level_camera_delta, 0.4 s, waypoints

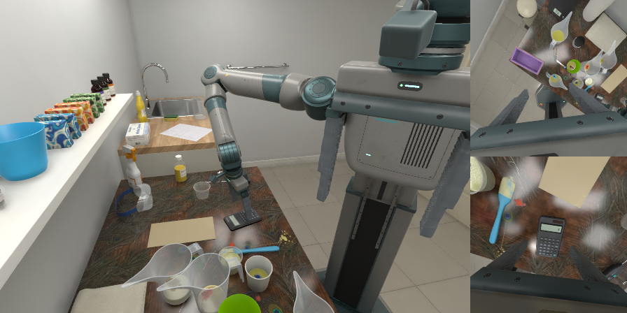R 25 635 774, 18 98 9, -43 0 90, 112. L 172 198 244, 0 100 0, -83 0 56, 107. Camera 1508, 0 46 89, 100 0 0

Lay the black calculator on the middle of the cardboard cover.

R503544503497500506501 L541571563501500500489
